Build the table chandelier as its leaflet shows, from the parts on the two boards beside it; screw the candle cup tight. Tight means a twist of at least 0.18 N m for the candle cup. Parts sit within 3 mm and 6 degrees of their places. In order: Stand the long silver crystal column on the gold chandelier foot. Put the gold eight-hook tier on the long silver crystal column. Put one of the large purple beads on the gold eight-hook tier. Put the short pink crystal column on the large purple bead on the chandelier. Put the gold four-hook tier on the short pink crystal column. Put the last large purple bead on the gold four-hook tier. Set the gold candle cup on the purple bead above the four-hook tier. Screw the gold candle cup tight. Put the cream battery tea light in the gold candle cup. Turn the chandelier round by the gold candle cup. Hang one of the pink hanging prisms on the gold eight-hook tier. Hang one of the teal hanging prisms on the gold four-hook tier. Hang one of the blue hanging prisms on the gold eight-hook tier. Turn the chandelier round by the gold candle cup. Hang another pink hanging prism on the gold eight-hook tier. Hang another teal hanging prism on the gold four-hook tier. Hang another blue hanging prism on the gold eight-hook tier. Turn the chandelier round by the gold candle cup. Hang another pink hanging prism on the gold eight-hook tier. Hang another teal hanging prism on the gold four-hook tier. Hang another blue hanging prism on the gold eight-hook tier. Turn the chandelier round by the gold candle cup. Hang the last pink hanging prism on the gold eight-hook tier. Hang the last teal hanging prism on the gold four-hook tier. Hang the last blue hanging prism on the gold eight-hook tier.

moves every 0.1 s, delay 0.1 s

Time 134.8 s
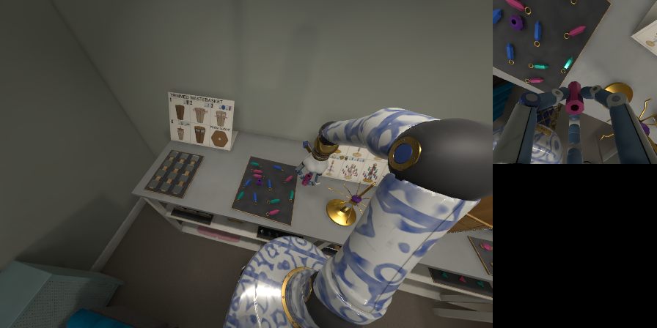C552 R569647346500600501596500472022t500482646i516509646m482509646e560539279 E520552

R539456481499519500500
R539456481499519500500
R539458482499519500500
R541461481499519500500
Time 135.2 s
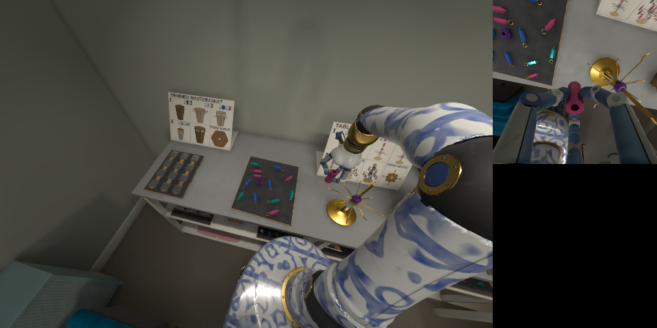C552 R585628338499600501584501446022t500482646i516509646m482509646e559534267 E520552

R544468479499517500500
R546476477499515499500
R542486479499511499500
R534495483499507500500
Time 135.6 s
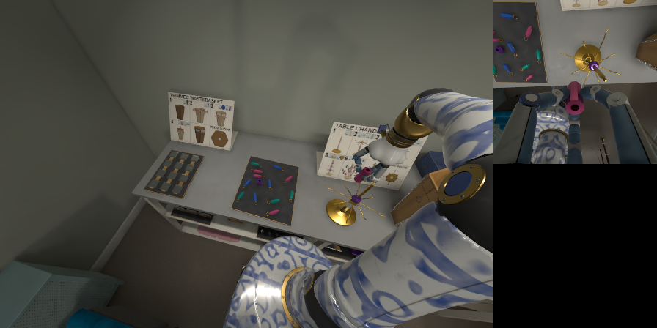C552 R604614329500600501568501426022t500482646i516509646m482509646e560534263 E520552

R522500490499504500500
R511500495499502499500
hold
hold
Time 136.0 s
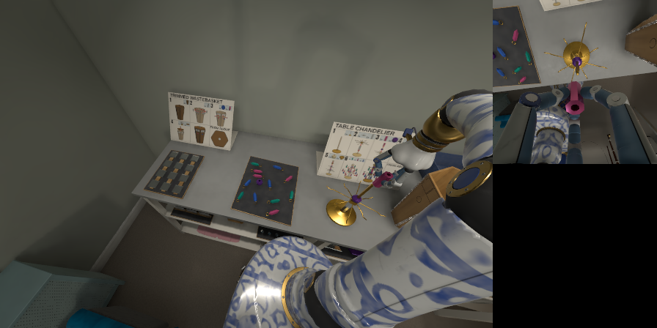C552 R614613324499600500562500422022t500482646i516509646m482509646e563534263 E520552

R500500500
hold
hold
R501501503
R503502506
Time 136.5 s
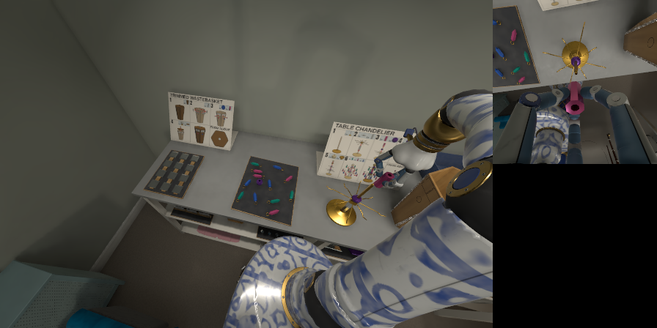C552 R615613324500600500562500422022t500482646i516509646m482509646e563534263 E520552

R506503510499500499500
R507504512m508497497
R505507510
R503510505
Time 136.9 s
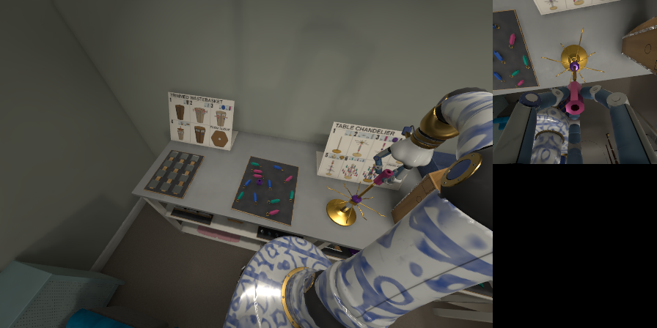C552 R617615328501600498562498422022t500482646i516509646m482509646e565535267 E520552

R501511502
R500513500
R500514500
R500516500
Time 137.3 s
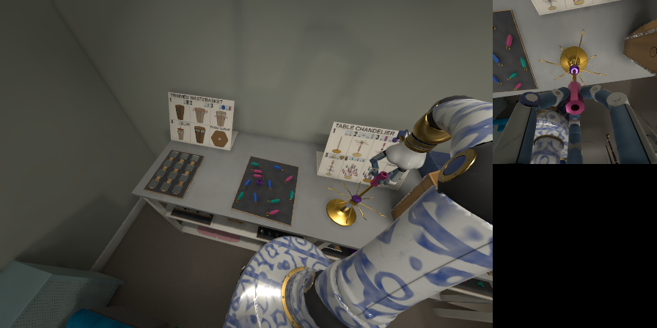C552 R617620329501600498562498422022t500482646i516509646m483510646e567536269 E520552

R499520500
R500524500
R500526500
R500526500
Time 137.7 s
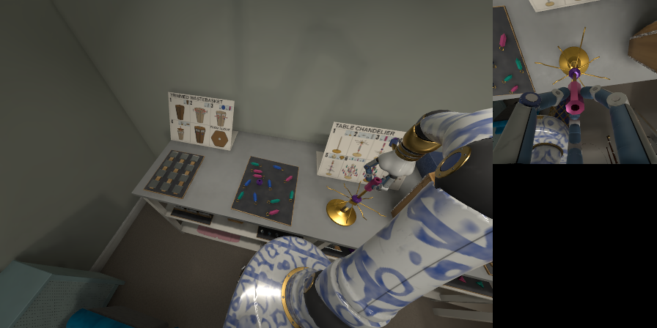C552 R617630329501600498562498422022t500482646i516509646m483510646e568537271 E520552

R500527500500500499500
R500526500
R500523500e509505505
R500519500500500500500
